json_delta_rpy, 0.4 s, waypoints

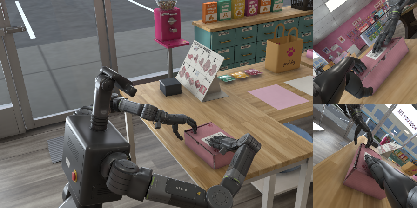R 604 -99 797, 0 29 -96, 12 95 29, 30, tips 55 104 74, 26 144 97, 4 154 101, -17 145 97, -40 123 85. L 545 101 836, 40 -16 -90, -84 34 -43, 57, tips 15 -11 124, 21 -83 125, 4 -83 125, -12 -83 122, -28 -85 110. Base. Camera -228 -1136 1738, 40 80 -45, 88 -47 -5

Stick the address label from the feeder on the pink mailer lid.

{"right": {"position": {"x": -0.6, "y": -0.2, "z": -5.1}, "rotation": {"roll": -0.3, "pitch": 0.1, "yaw": 0.0}, "grip": 0.31, "thumb": {"thumb_x": -0.3, "thumb_y": 0.3, "thumb_z": 0.1}, "index": {"index_x": -0.1, "index_y": -1.5, "index_z": 1.5}, "middle": {"middle_x": 0.7, "middle_y": -0.2, "middle_z": 0.8}, "ring": {"ring_x": -1.0, "ring_y": -1.3, "ring_z": 1.2}, "little": {"little_x": -0.3, "little_y": 1.3, "little_z": -1.0}}, "left": {"position": {"x": 0.2, "y": 0.2, "z": -0.2}, "grip": 0.60, "thumb": {"thumb_x": 0.1, "thumb_y": 0.0, "thumb_z": 0.0}, "index": {"index_x": 0.0, "index_y": 0.6, "index_z": 0.0}, "middle": {"middle_x": 0.0, "middle_y": 0.7, "middle_z": 0.0}, "ring": {"ring_x": 0.0, "ring_y": 0.6, "ring_z": 0.0}, "little": {"little_x": 0.2, "little_y": 0.3, "little_z": 0.0}}, "base": {"forward": 0.1, "left": 0.2, "turn_left": 0.0}}
